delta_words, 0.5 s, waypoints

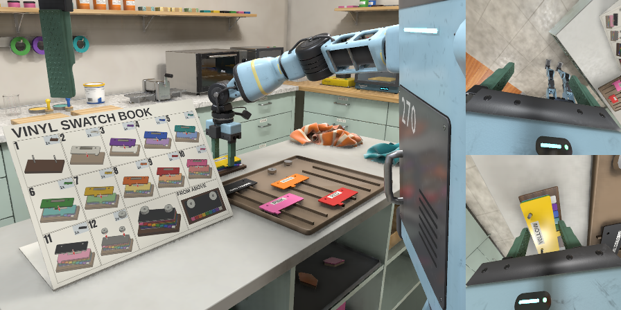R -30 397 1198, 0 100 0, 70 0 -71, 58. L -166 49 306, 0 100 0, 19 0 98, 110. Base. Camera 434, 0 30 95, 100 0 0

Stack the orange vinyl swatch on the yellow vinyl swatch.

R right 37 up 38 near 22 tipaway 0 L right 0 B500500500
